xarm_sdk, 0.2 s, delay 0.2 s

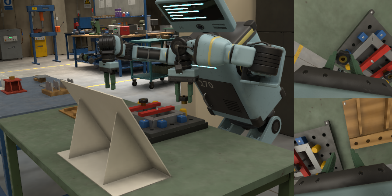R 538 -270 146, 0 0 -100, 1 -100 0, 46. L 460 190 145, 0 0 -100, 43 -90 0, 38. Base. Camera 1335 1242 465, -54 -81 -22, -83 56 -5
right.set_servo_cartesian([537.9, -269.8, 145.6, 180.0, 0.0, 0.5])
right.set_gripper_position(354)
left.set_servo_cartesian([460.4, 190.1, 144.6, -180.0, 0.2, 25.6])
left.set_gripper_position(296)
base.move(0.0, 0.0, 0.0)

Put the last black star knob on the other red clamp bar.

right.set_servo_cartesian([537.8, -269.9, 145.1, 180.0, 0.0, 0.5])
left.set_servo_cartesian([471.6, 145.0, 146.3, -180.3, 0.1, 41.6])
left.set_gripper_position(219)
base.move(0.1, 0.0, 0.0)
